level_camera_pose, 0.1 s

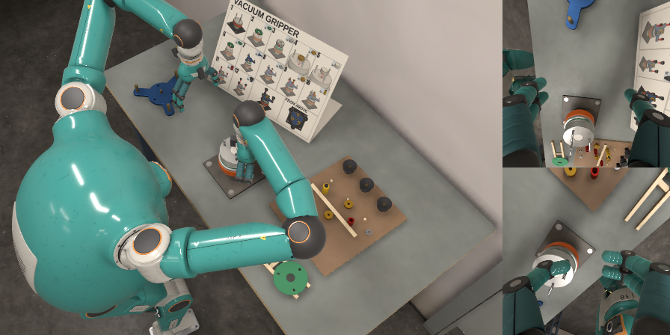R -12 1126 667, -1 100 2, -21 1 -98, 41, tips 0 -30 130, 12 28 131, -12 29 130. L -161 1112 908, 0 100 0, 77 0 64, 116, tips 0 67 145, 12 -66 147, -12 -66 146. Base. Camera 1284, 0 86 51, 100 0 0
R497781417499600502479501402041t500500500i500500500m500500500 L460778477500600500577500564116t500500500i500500500m500500500 B500500500

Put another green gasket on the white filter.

R501783406499600501467501406041 Lm500500501
